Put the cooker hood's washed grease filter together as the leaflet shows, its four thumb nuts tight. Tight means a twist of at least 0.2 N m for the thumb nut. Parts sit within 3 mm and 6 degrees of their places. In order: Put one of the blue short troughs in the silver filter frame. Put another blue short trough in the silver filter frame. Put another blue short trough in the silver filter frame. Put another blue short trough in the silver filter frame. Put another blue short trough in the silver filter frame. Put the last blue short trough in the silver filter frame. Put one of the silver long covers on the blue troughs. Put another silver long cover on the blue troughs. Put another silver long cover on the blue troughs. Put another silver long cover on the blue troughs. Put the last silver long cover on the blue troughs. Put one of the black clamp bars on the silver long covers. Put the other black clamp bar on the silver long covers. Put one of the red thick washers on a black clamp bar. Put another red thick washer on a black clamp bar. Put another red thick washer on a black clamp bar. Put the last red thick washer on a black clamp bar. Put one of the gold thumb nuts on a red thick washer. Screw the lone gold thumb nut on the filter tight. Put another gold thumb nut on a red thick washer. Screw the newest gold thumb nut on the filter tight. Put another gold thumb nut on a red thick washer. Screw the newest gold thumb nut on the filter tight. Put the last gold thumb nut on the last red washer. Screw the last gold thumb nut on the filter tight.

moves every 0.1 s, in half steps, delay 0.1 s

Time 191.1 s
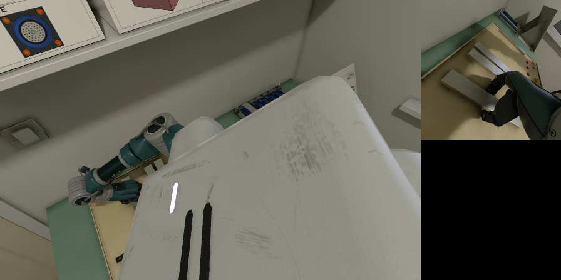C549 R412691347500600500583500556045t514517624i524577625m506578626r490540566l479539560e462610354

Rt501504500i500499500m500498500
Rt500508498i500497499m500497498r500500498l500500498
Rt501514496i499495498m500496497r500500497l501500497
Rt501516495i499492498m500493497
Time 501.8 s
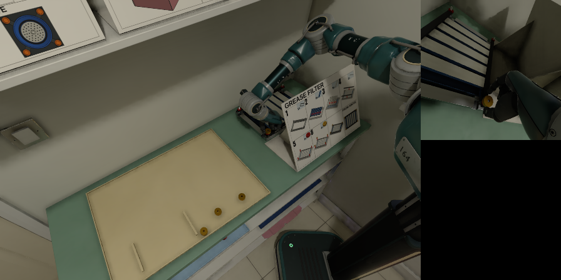C549 R551681422500600500594500534016t508526625i523569626m506545570r490541562l479541556e586586439

Rt494509499i506492499
Rt503510500i498491499
Rt509511500i494489498
Rt510507500i495492498
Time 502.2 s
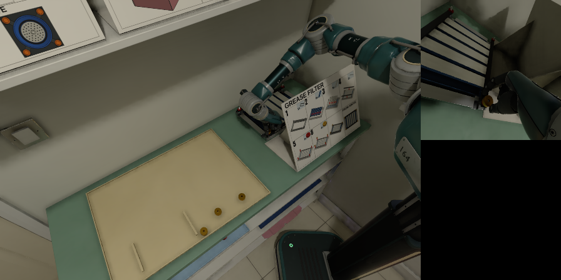C549 R551681421500600500594500534002t499534625i530559625m506545570r490541562l479541556e586586439

Ri496495498
Rt509506499i495495498
Rt510506499i494496498
Rt512506499i494496498
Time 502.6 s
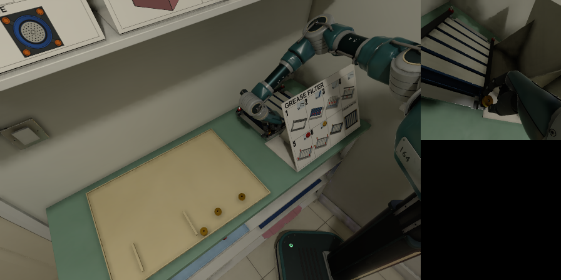C549 R551681421500600500594500534003t501534625i527559625m506545570r490541562l479541556e586586439

Rt513507498i494495497
Rt513508498i494494498
Rt512509497i494493497
Rt511510497
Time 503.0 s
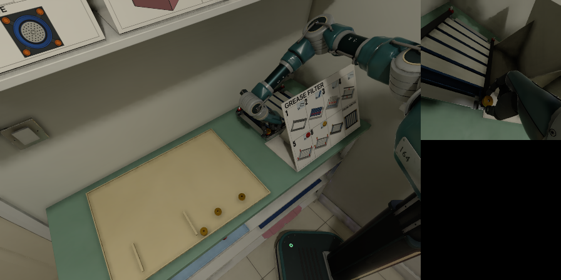C549 R551681422500600500594500534010t509529625i520564626m506545570r490541562l479541556e586586439

Rt506500499i496501500
Rt503498499i498504500
Rt501496500i498505500
Rt498497500i502504500
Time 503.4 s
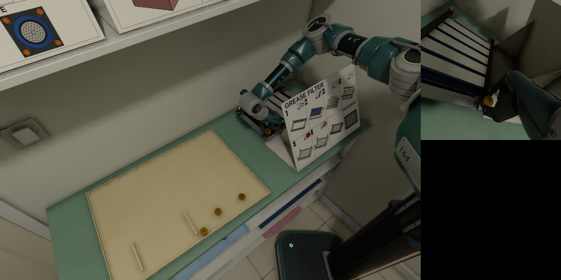C549 R551681422500600500594500534014t516527625i515567625m506545570r490541562l479541556e586586439

Rt491500500i508501500
Rt485504500i514496500
Rt484508500i515493500
Rt491509500i509492500
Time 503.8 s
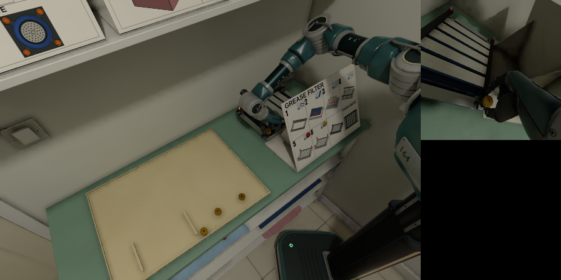C549 R551681422500600500594500534014t504527625i526567626m506545570r490541562l479541556e586586439

Rt500510500i501491499
Rt507511499i495490498
Rt509511499i494490497
Rt509507500i495494499
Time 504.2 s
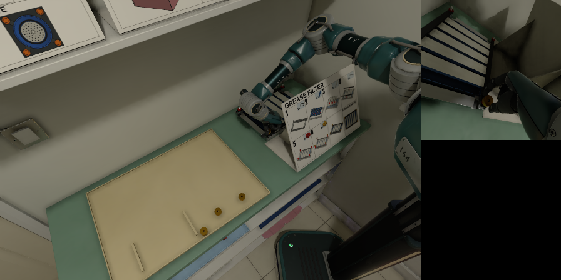C549 R551681421500600500594500534001t500535625i529558625m506545570r490541562l479541556e586586439

Rt509506500i495495499
Rt510506499i495496498
Rt511506498i494495497
Rt512507498i494495497
